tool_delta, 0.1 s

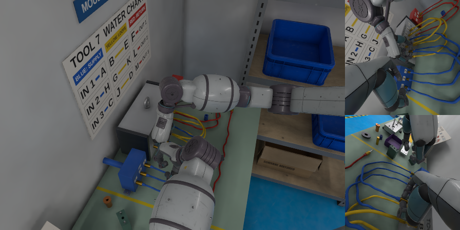R -35 862 648, 3 97 23, -44 22 -87, 1, tips 25 41 134, 27 69 135, 9 56 79. L -38 805 476, -36 92 -19, 47 0 -88, 12, tips 24 -35 134, 26 -81 135, 8 -54 93. Base. Camera 961, 0 73 68, 100 0 0

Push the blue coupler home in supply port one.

R496502508503503500499t501512496i504484489m500499500 L502501503500500500501t500500500i500500500m500500500 B500500500
